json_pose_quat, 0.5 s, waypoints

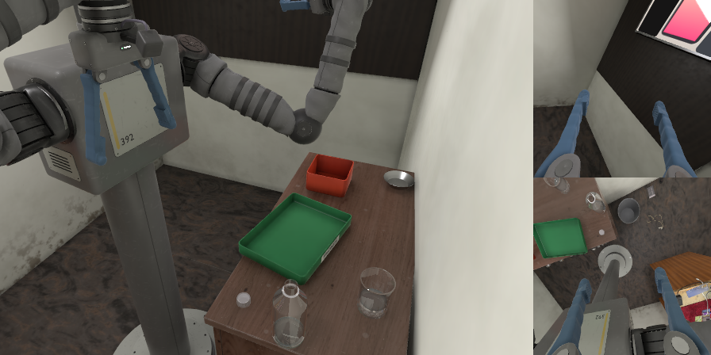R 290 -178 435, 0 0 -100, -6 -100 0, 124. L 219 596 550, -80 59 -7, 53 77 36, 124. Camera 718 -519 695, -41 73 -55, 87 49 0
{"right": {"position": [0.290, -0.178, 0.435], "rotation": [0.001, -1.000, 0.028, 0.000], "gripper": 0.124}, "left": {"position": [0.219, 0.596, 0.550], "rotation": [0.599, -0.098, -0.724, -0.327], "gripper": 0.124}}

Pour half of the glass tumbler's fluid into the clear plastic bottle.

{"left": {"position": [0.355, 0.487, 0.602], "rotation": [0.850, -0.139, -0.328, -0.388]}}
